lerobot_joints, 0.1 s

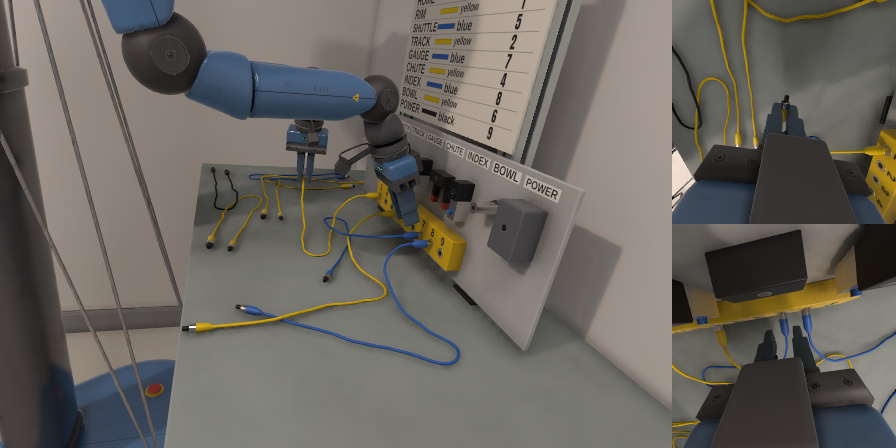R joints -12 11 80 -6 -66 13, 587 -130 102, 43 -1 -91, -1 -100 0, 26. L joints -11 2 88 -10 -90 85, 453 185 76, 5 17 -98, 97 -26 0, 10. Torso joints 826. Base. Camera 241 -778 362, 28 88 -38, 96 -26 12
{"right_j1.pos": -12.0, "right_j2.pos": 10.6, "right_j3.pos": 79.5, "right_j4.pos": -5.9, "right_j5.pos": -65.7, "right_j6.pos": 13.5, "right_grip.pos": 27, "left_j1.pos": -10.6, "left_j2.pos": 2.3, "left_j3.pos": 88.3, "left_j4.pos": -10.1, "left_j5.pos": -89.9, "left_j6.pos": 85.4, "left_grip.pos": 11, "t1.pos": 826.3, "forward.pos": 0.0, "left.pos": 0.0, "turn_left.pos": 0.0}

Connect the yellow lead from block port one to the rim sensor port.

{"right_j1.pos": -12.0, "right_j2.pos": 10.6, "right_j3.pos": 79.6, "right_j4.pos": -5.9, "right_j5.pos": -65.7, "right_j6.pos": 13.5, "right_grip.pos": 27, "left_j1.pos": -10.4, "left_j2.pos": 2.7, "left_j3.pos": 90.7, "left_j4.pos": -9.8, "left_j5.pos": -90.8, "left_j6.pos": 75.3, "left_grip.pos": 0, "t1.pos": 826.3, "forward.pos": 0.1, "left.pos": 0.0, "turn_left.pos": 0.0}
